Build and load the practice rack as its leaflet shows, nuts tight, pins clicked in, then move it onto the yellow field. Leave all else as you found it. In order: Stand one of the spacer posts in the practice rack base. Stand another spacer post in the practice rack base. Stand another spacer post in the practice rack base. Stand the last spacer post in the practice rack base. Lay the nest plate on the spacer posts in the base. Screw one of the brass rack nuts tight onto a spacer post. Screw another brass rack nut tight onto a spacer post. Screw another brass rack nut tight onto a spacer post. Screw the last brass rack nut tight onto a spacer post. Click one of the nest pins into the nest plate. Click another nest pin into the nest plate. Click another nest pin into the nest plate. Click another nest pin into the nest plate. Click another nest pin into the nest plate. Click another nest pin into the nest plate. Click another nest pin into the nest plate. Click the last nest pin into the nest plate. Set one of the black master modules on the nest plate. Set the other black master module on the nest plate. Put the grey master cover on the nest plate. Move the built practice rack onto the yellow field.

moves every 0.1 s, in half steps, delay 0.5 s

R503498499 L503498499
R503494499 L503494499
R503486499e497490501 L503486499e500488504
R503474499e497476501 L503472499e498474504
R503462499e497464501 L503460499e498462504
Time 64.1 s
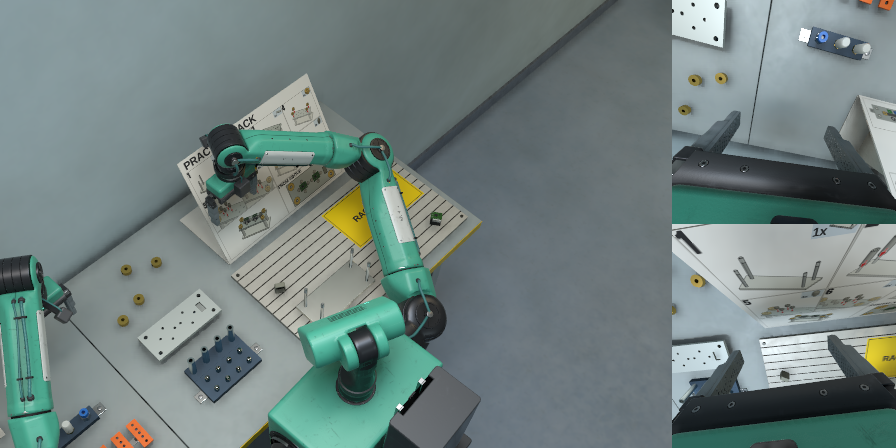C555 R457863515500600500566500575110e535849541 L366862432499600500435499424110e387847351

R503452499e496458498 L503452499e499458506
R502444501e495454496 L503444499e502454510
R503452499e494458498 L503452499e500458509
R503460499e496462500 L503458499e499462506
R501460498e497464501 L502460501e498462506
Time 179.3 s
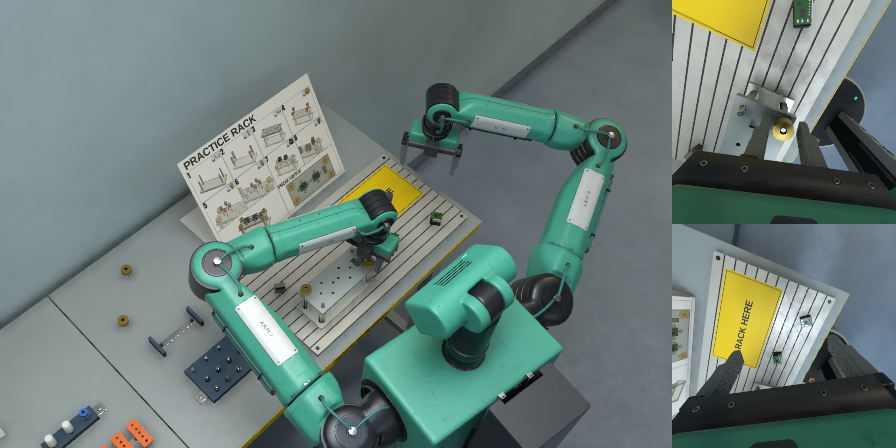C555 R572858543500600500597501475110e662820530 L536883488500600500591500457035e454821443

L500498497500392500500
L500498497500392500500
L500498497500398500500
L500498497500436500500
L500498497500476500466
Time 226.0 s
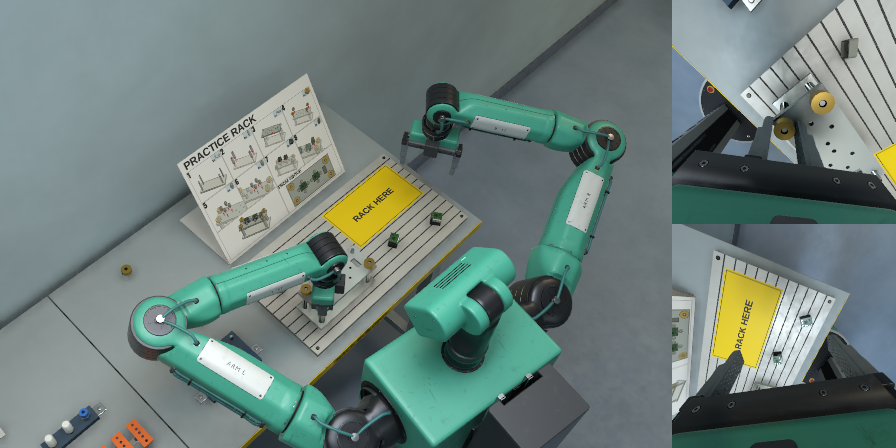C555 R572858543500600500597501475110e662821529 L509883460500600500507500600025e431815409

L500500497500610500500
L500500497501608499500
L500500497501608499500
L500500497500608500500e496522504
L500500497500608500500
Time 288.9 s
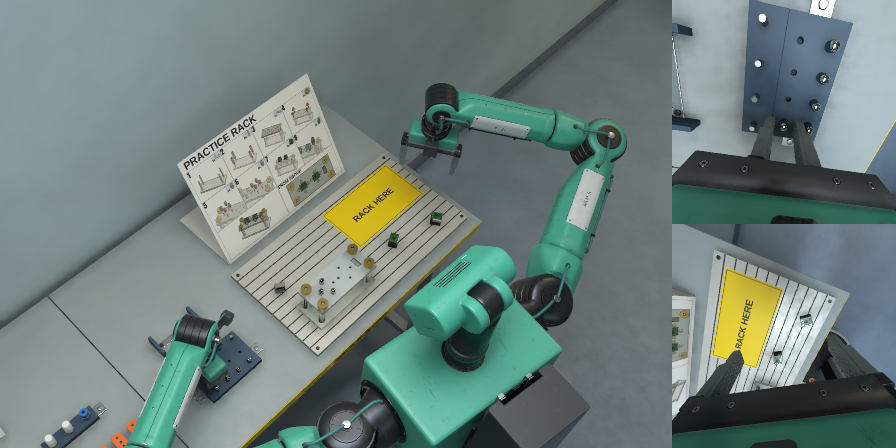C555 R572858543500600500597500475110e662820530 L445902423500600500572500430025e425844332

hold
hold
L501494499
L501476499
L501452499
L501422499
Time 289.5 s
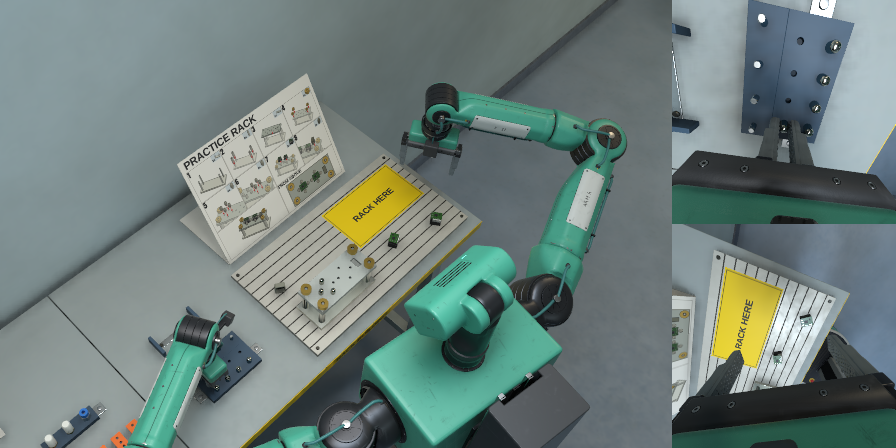C555 R572858543500600500597500475110e662820529 L445902423500600500572500430011e425844332

L504402501e498474511
L512398508
L525404517
L550434537
L573468556
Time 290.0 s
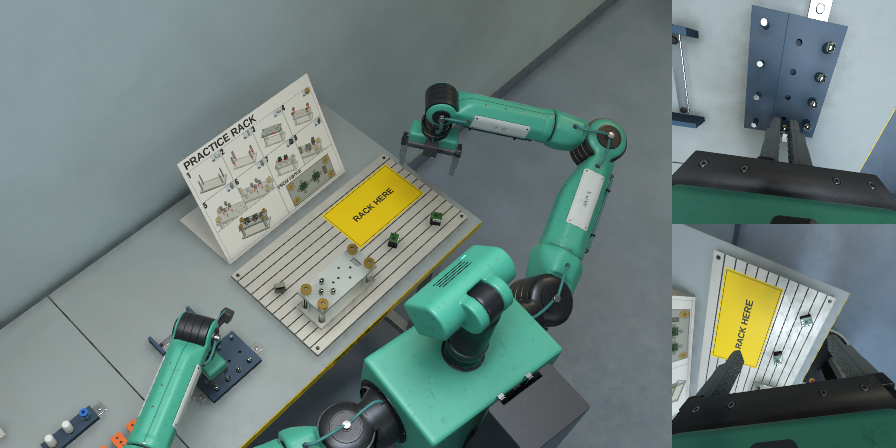C555 R572858543500600500597500475110e662820529 L445897423500600500572500430011e425843332

L586490563
L589496565e484472610
L588498564
L588498564
L588500564
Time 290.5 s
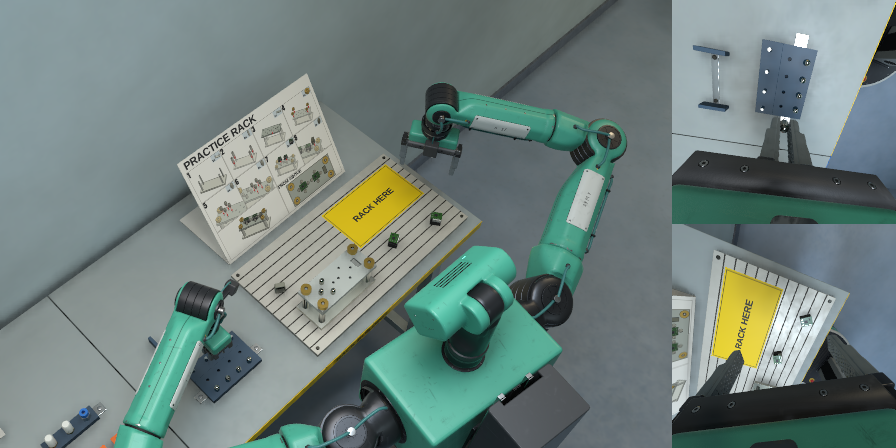C555 R572858543500600500597500475110e662820530 L451873427500600500572500430011e422836340

L588500564
L586500563e524480616
L586498563e532476613
L586496563
L588498564
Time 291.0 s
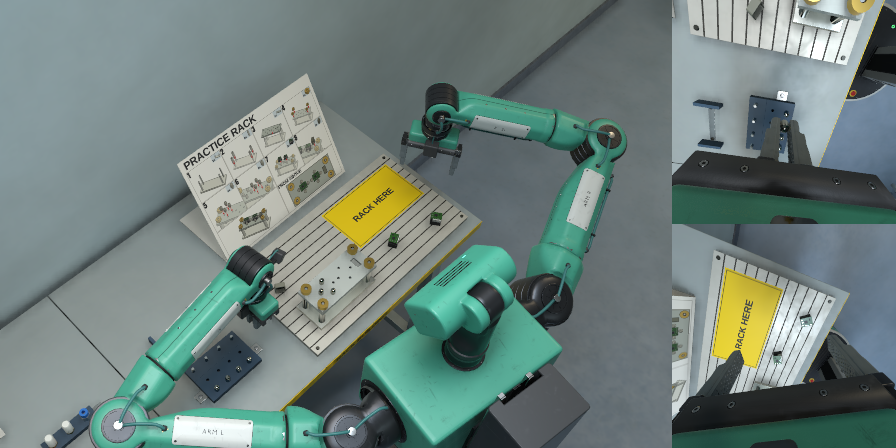C555 R572858543500600500597500475110e662820530 L474872445499600499572500430011e419830372

L586502563
L580508557
L554524536
L526536516
L506526503
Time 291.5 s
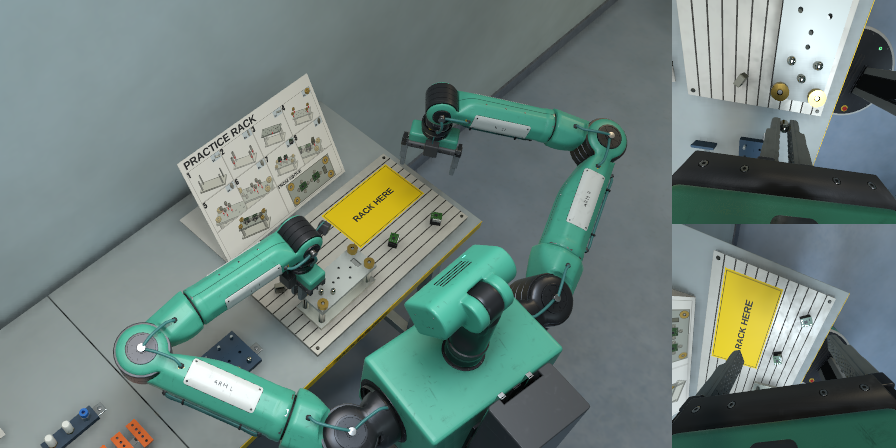C555 R572858543500600500597500475110e662820529 L498872463499600499572500430011e426824404

hold
hold
hold
L500508497
L497520497
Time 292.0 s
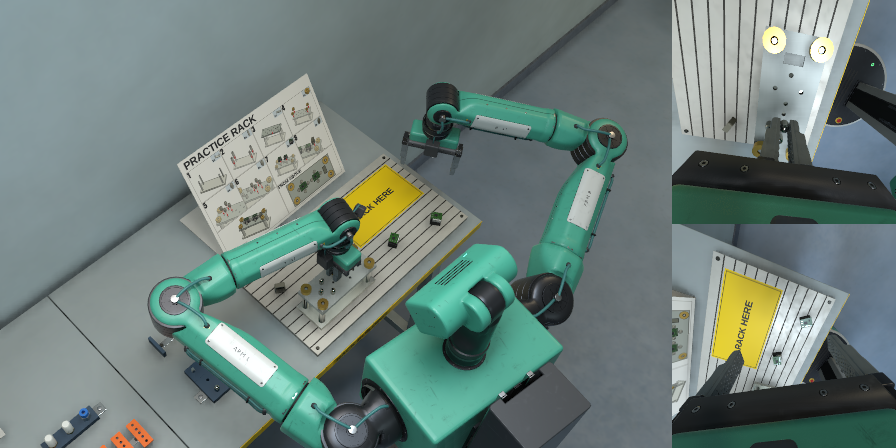C555 R572858543499600500597501475110e662820529 L515877476500600500572500430011e437825425

L497522497
L498518496
L500516497
L500518497e501502501
Le500500500
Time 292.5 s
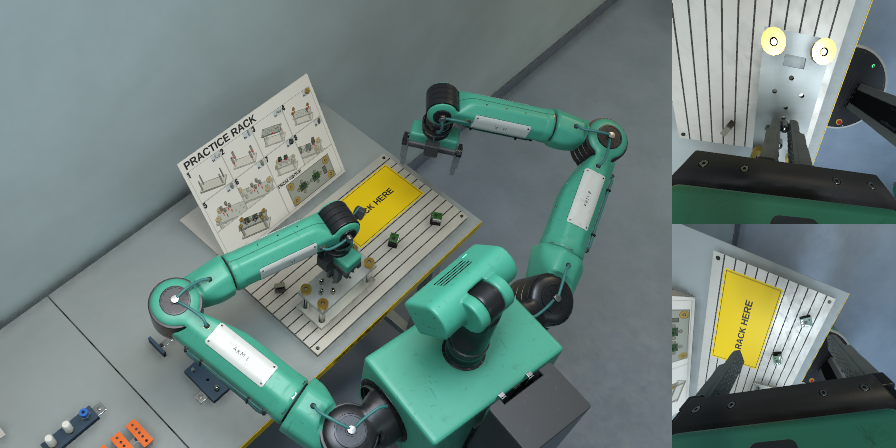C555 R572858543499600500597501475110e662820529 L515879476500600500572500430011e437826425

hold
L500502497
L500496497
hold
hold
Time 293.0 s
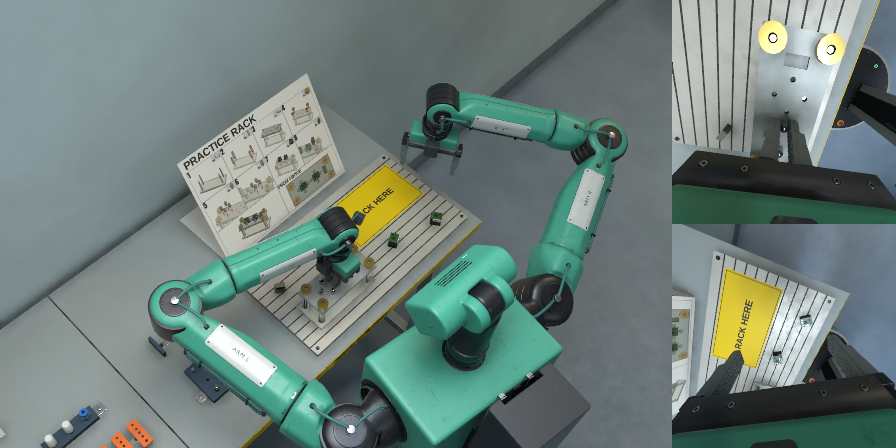C555 R572858543499600500597501475110e662820529 L515883476500600500572500430011e437828425

hold
hold
L500496497500500500515
L500496497500500500505
L500492497
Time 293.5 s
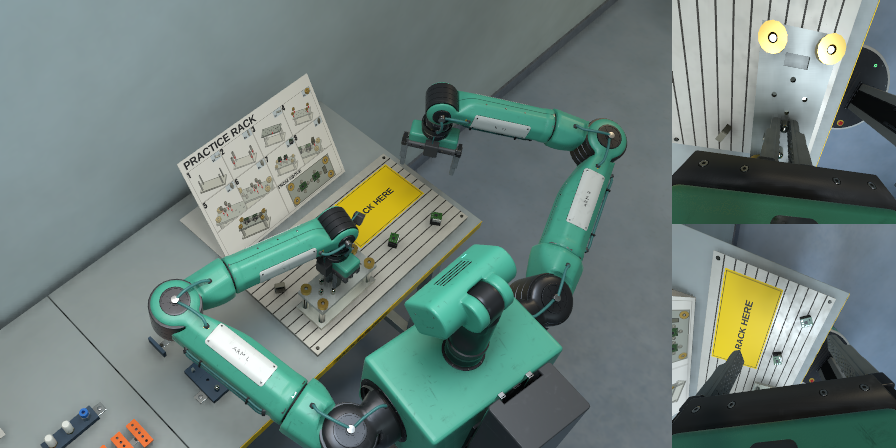C555 R572858543500600500597500475110e662820529 L515883476500600500572500430011e437827425

L498478496
L493462493500500500509
L469462472
L441474446
L426488433
L420496430
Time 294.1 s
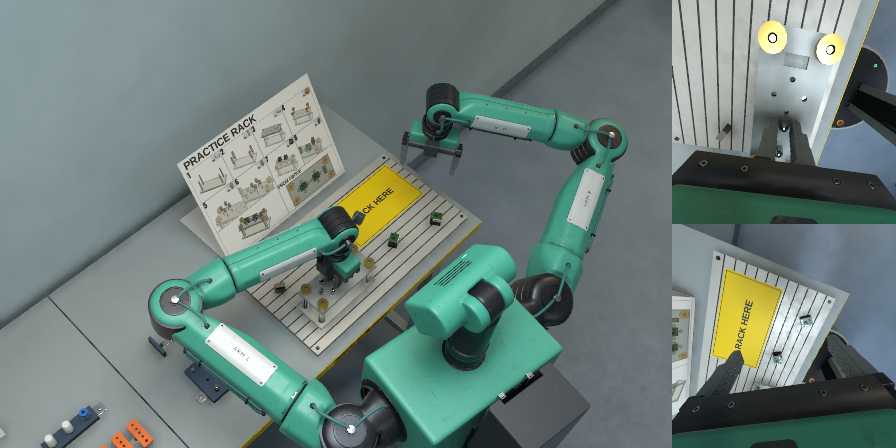C555 R572858543499600500597501475110e662820529 L515883476500600500572500430016e437827425

L422500431500500500500
L425500431
L423500430e469514385
L423498430e476512381
L423498430e485516380
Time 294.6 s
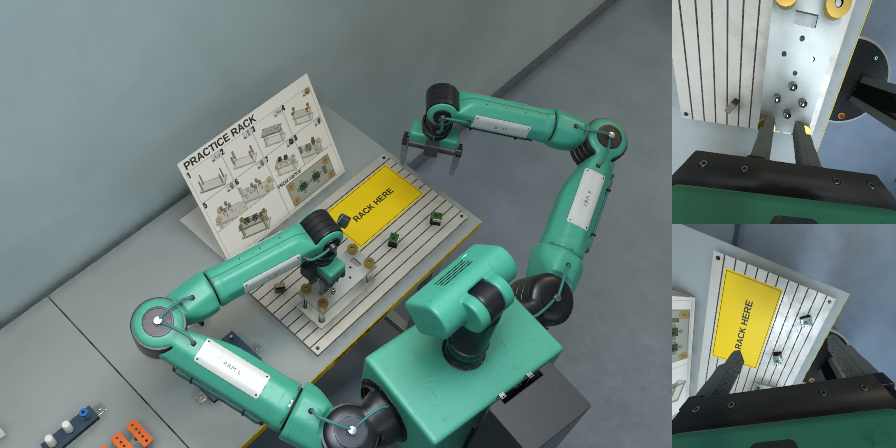C555 R572858543499600500597501475110e662820529 L504875467500600500572500430025e429825411

L425506434e492522384
L437530442
L450556454
L470568473
L491568489
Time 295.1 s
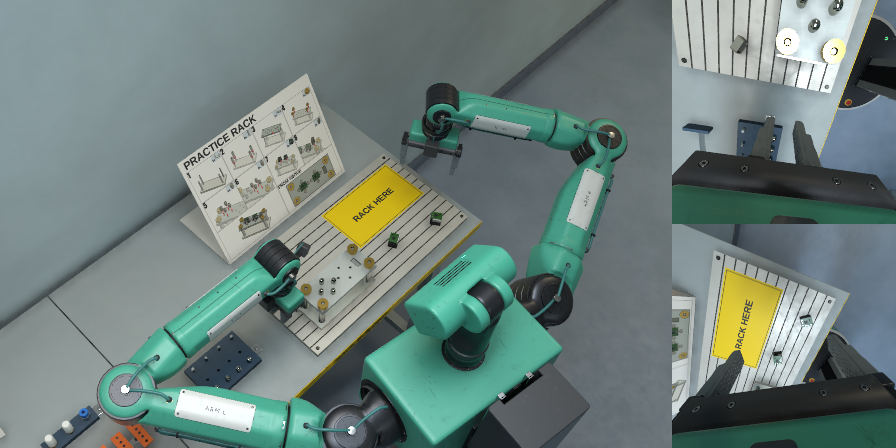C555 R572858543499600500597501475110e662820529 L483875448500600500572500430025e420829380

L501566499
L503562500
L501550499
L501536499
L501518499e499502504
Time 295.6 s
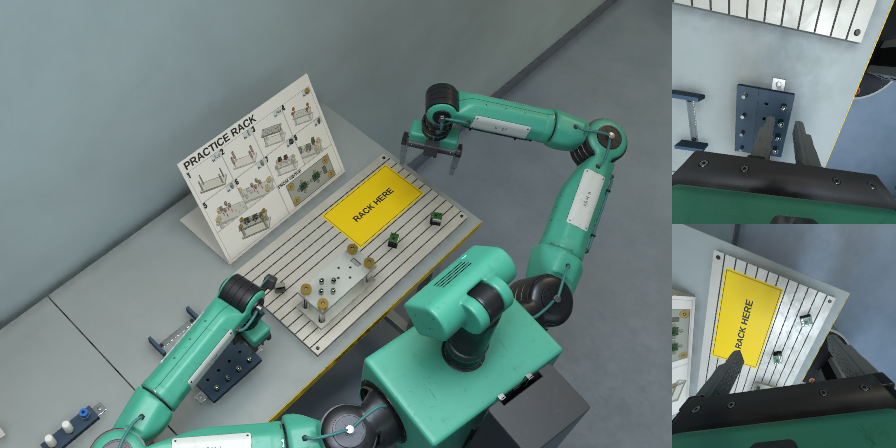C555 R572858543500600500597501475110e662820529 L467886435500600500572500430025e419838355

Le500496503
L501498499
hold
L501498499500500500475
hold
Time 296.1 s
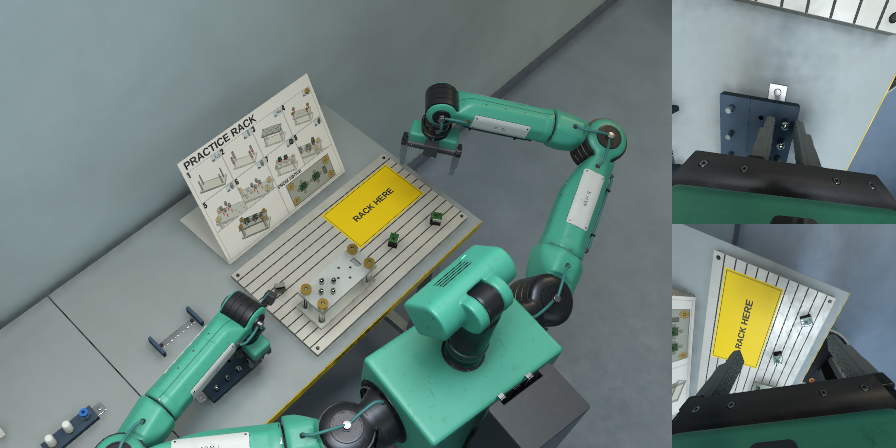C555 R572858543500600500597500475110e662820529 L467901435500600500572500430025e419844355

hold
hold
L500496497
L501476499
L501448499
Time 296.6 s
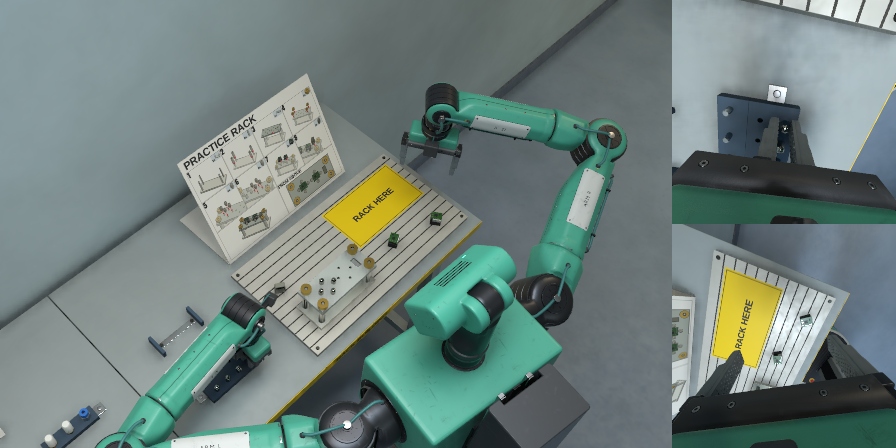C555 R572858543500600500597500475110e662820529 L467902435500600500572500430011e419843355

L501420499
L503400500
L515396511e500452530
L529406524
L552438544
L572472563
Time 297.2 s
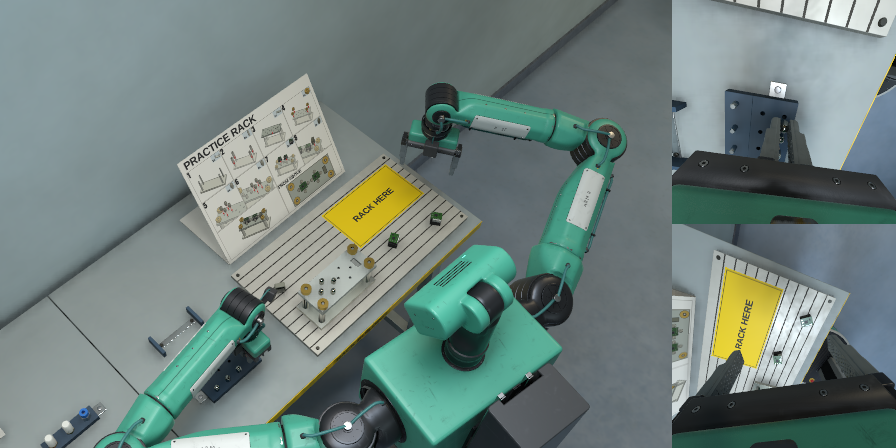C555 R572858543500600500597500475110e662820529 L467894435500600500572500430011e419841355

L583492573
L585498573e520474627
L585498570
L585498570
L585500570
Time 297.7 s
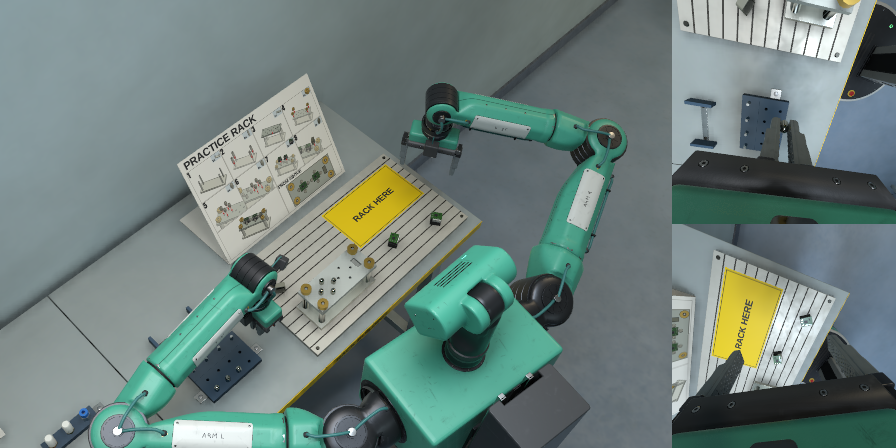C555 R572858543500600500597500475110e662820530 L476872442500600500572500430011e419830366

L584500571
L582502570
L578506566e559490592
L554522544
L526536521
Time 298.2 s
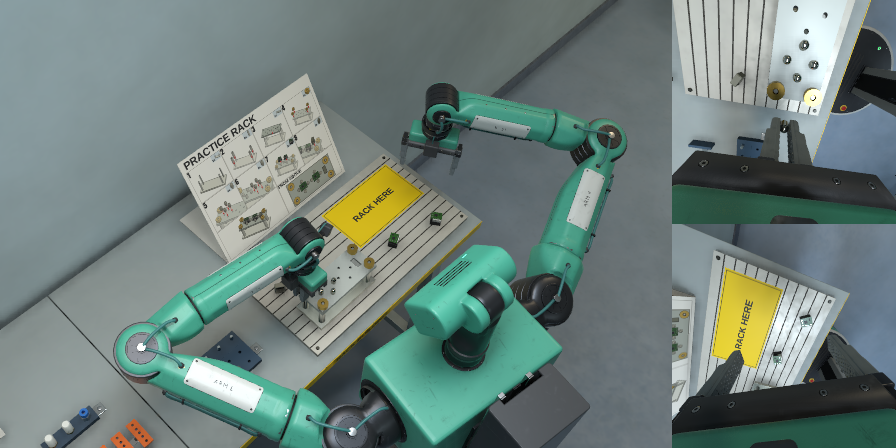C555 R572858543500600500597500475110e662820529 L499872462500600499572500430011e425824401

L506528505
hold
hold
hold
L500510497
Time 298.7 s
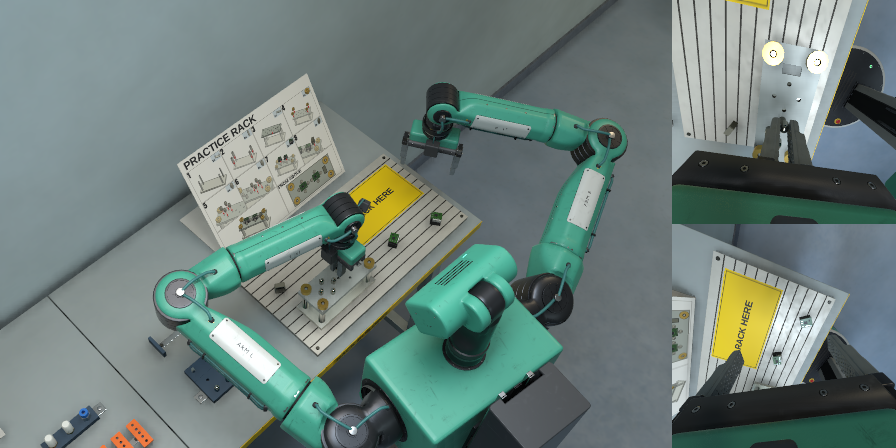C555 R572858543499600500597501475110e662820529 L518875478499600499572500430011e439822427

L500520497
L500520497
L500516497
L500514497
L500516497
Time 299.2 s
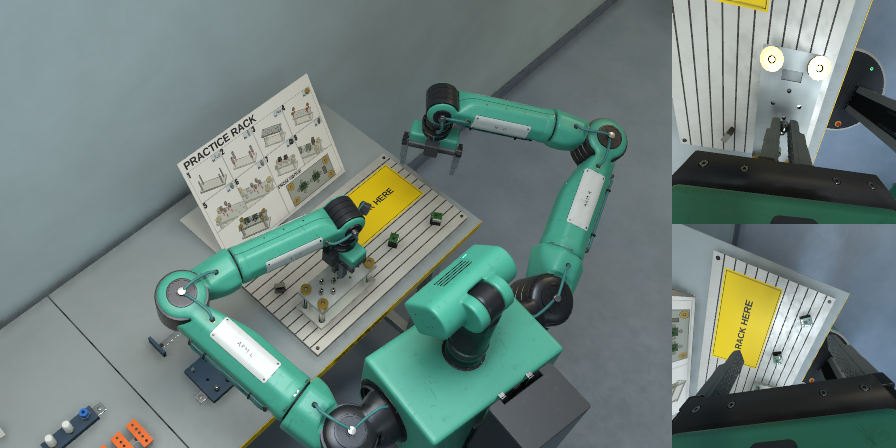C555 R572858543499600500597501475110e662820529 L518878479500600500572500430011e440824428

L500514497
hold
L500502497
L500496497
hold
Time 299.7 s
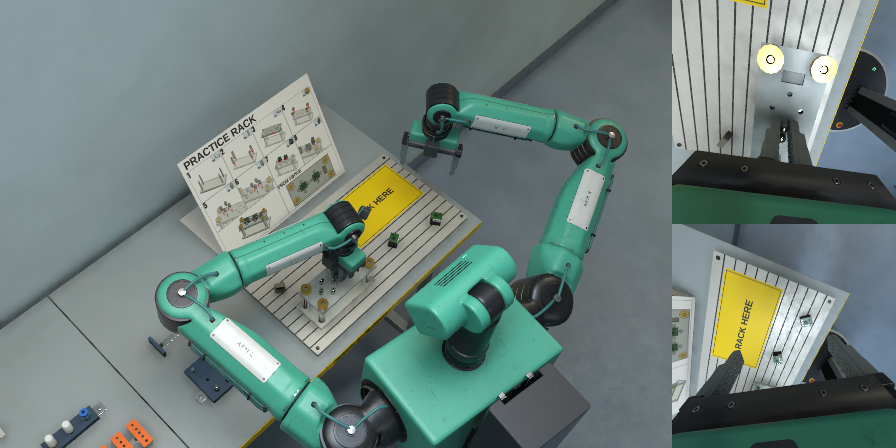C555 R572858543499600500597501475110e662820529 L518882479500600500572500430011e440826429

hold
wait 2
L500496497500500500514
L500496497500500500505
hold
hold
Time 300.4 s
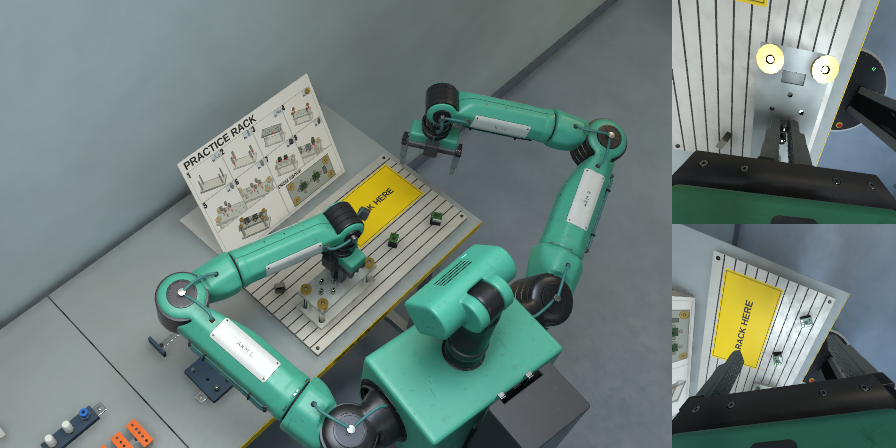C555 R572858543500600500597500475110e662820529 L518883479500600500572500430011e440827429

L499494499
L498478496
L492460490500500500509
L469464469
L441478446
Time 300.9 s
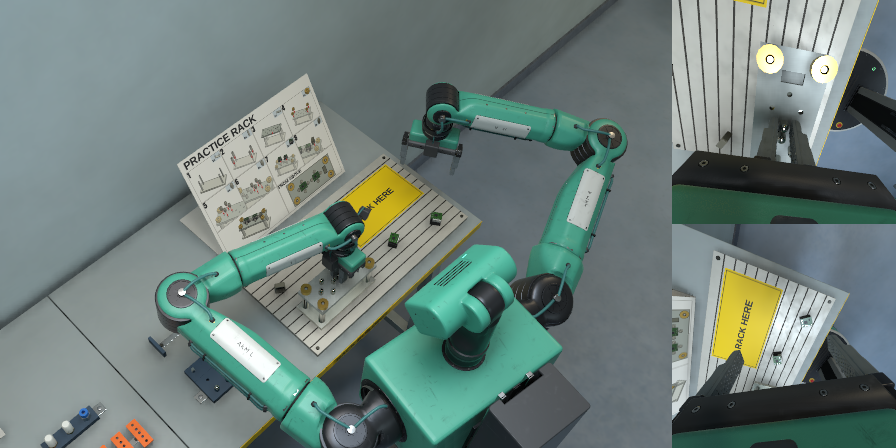C555 R572858543499600500597501475110e662820529 L518883479500600500572500430016e440827429

L425490431
L422494428
L423498427e451508396
L425500428e458508391
L425500428
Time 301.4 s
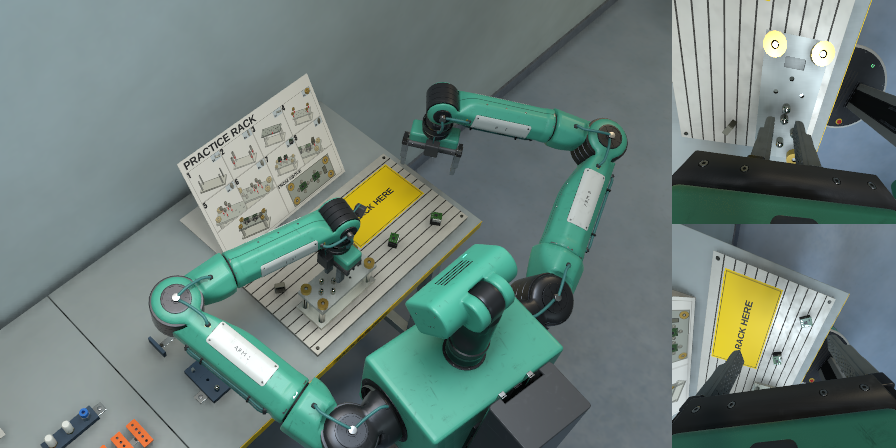C555 R572858543499600500597501475110e662820529 L513876475500600500572500430025e437824425

L423498430
L422498428
L423500427
L425500428e494516376
L425504431
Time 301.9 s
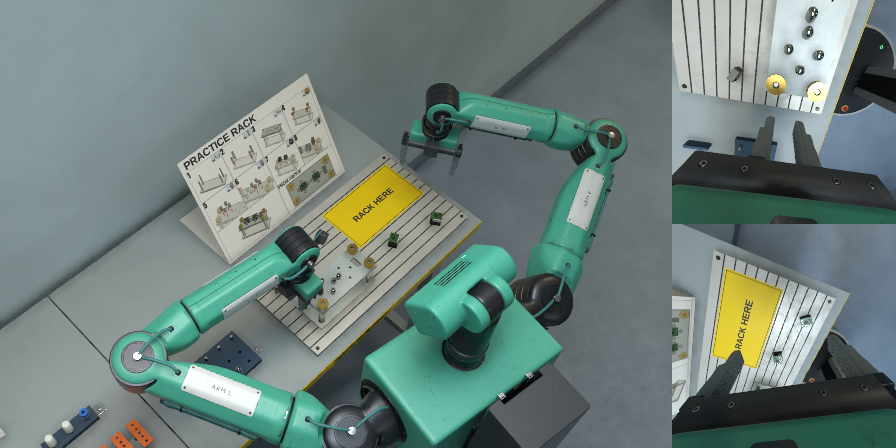C555 R572858543499600500597501475110e662820529 L492876456500600500572500430025e424826397

L435528441
L450554451
L472568472
L491570489
L501566499
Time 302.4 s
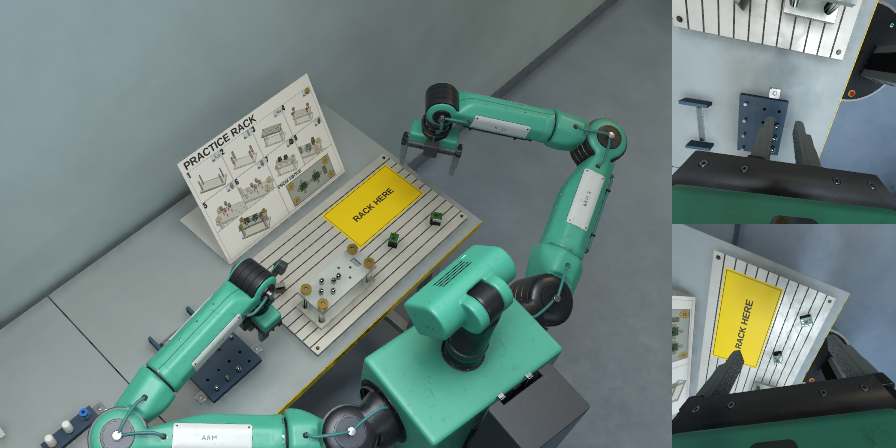C555 R572858543500600500597501475110e662820529 L471876437500600500572500430025e419831364

L501560499
L501550499
L501538499
L501520499
hold
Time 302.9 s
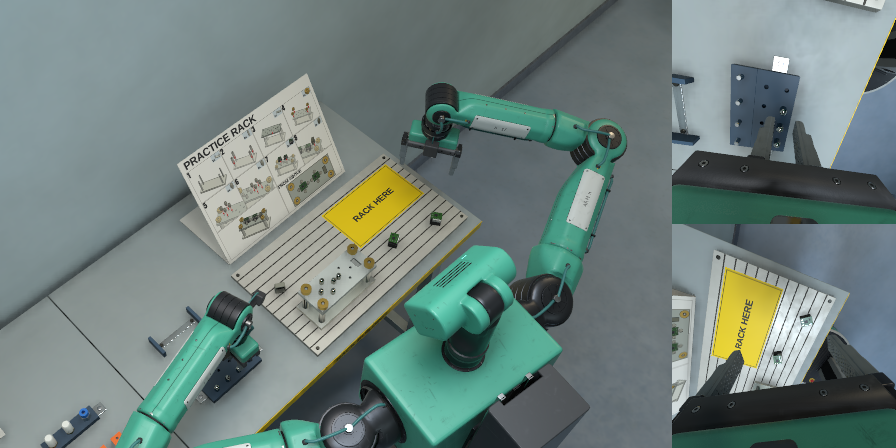C555 R572858543500600500597500475110e662820529 L462892429500600500572499430025e421840345

hold
hold
hold
L501498499500500500475
hold
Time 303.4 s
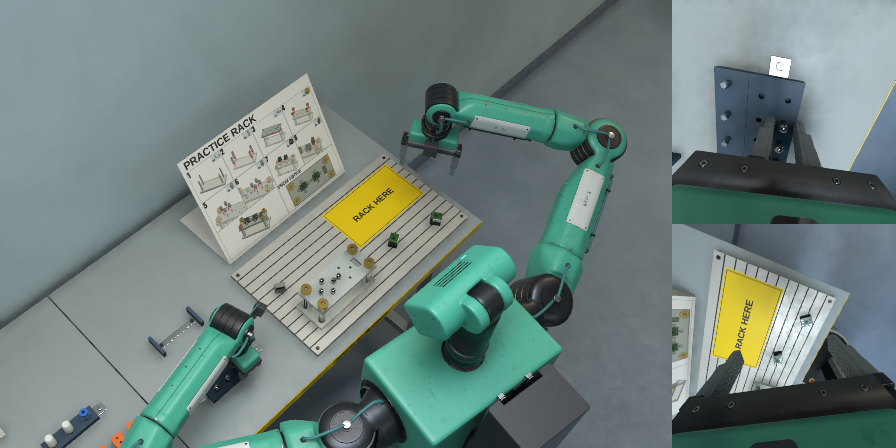C555 R572858543500600500597500475110e662820530 L462902429500600500572500430025e421844345

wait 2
L501488499
L501468499e501484501
L501442499
L501418499
L503404503
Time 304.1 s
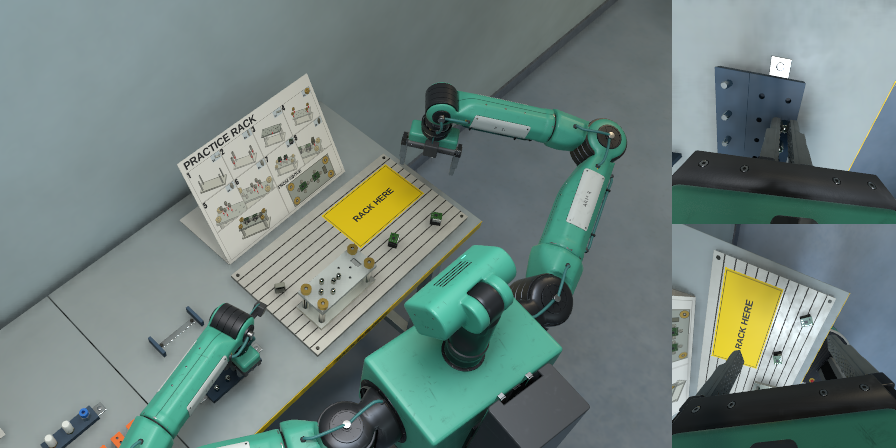C555 R572858543500600500597500475110e662820529 L462902429500600500572500430011e421844345

L509400508500500500500
L525416523e494462548
L547446546
L565470565
L573488572
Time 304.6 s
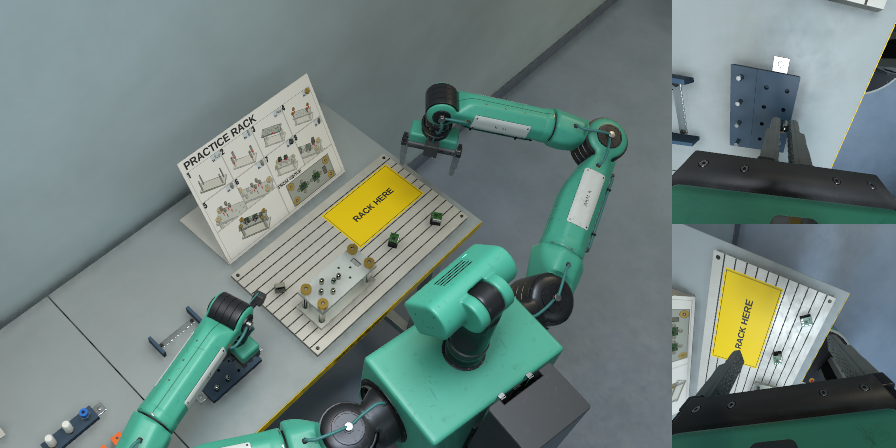C555 R572858543500600500597500475110e662819530 L462888429500600500572500430011e421840345

L574498570e504474617
L572500569
L571498570
L571498570
L573498572
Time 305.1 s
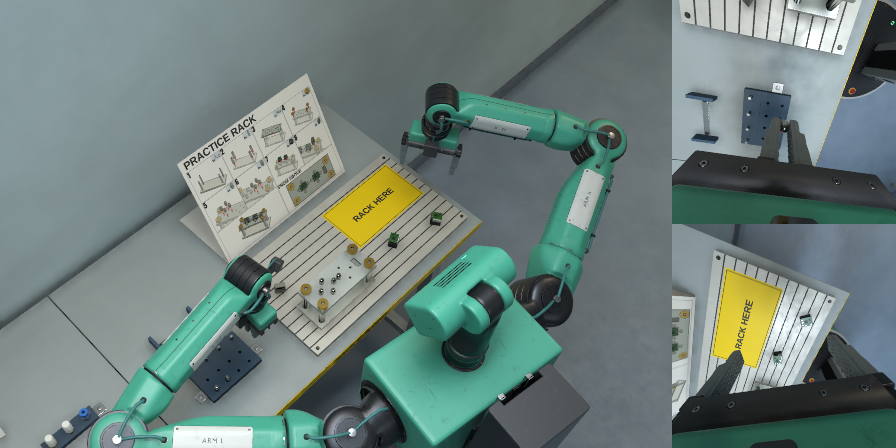C555 R572858543500600500597500475110e662820529 L473872440500600500572500430011e419831363

L574500570
L572500569e544486597
L570498569e549486591
L568500568e553490587
L568506568
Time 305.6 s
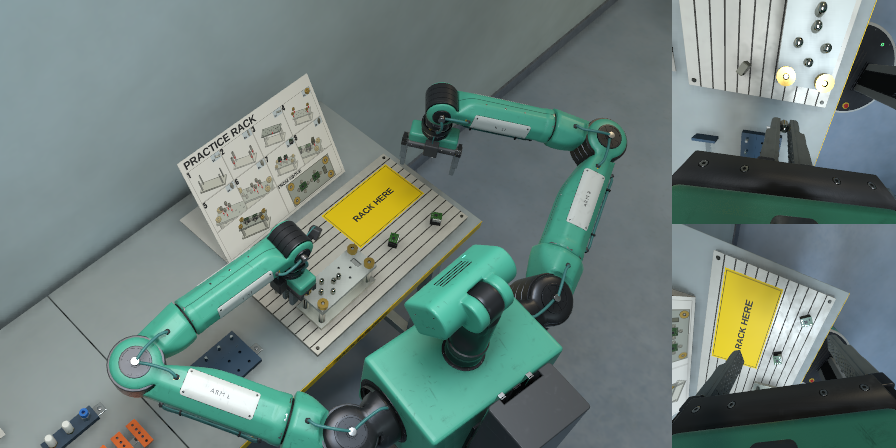C555 R572858543500600500597500475110e662820529 L493872460500600499572500430011e423825395

L555516553
L531530528
L509530508
L501514499
hold
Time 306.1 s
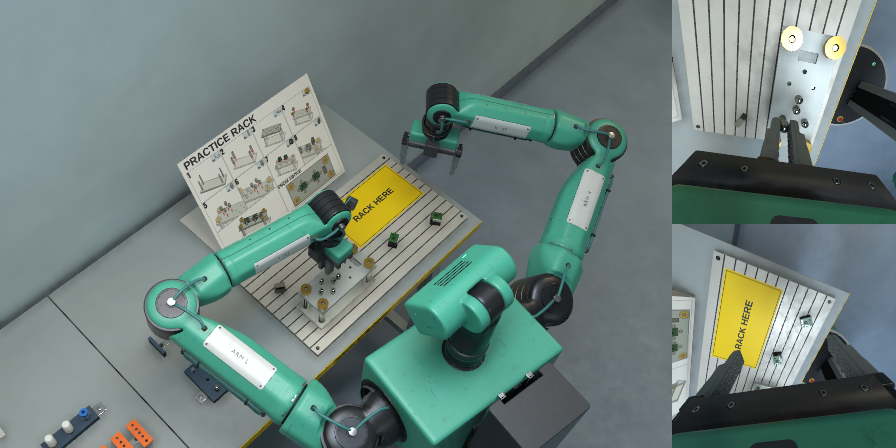C555 R572858543500600500597500475110e662820529 L512872480500600499572500430011e436821422

L500498497
hold
hold
hold
L496498496
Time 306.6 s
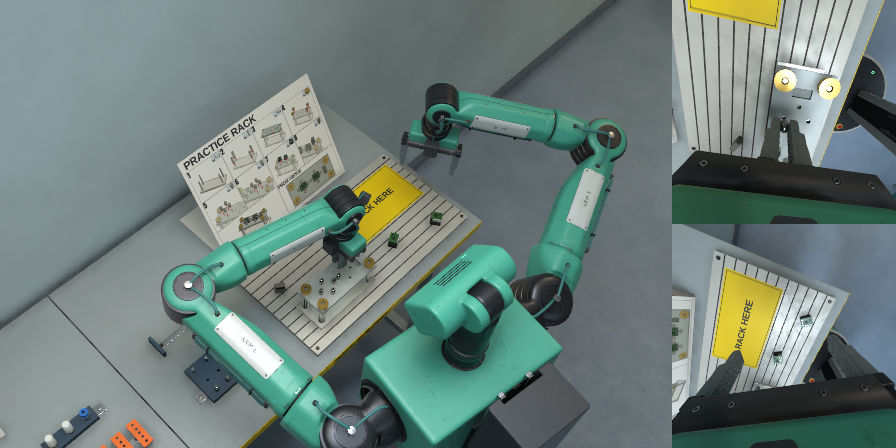C555 R572858543500600500597500475110e662820529 L518878486500600500572500430011e443824432

hold
hold
hold
L500510497
L500520497
L498522496
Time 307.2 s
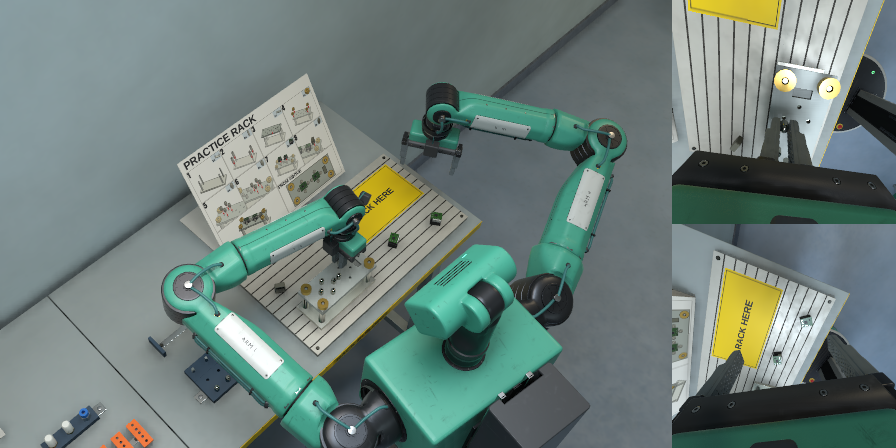C555 R572858543500600500597501475110e662820529 L518878486500600500572500430011e442824432

L498518496
L499516499
L499518499
L499516499
hold
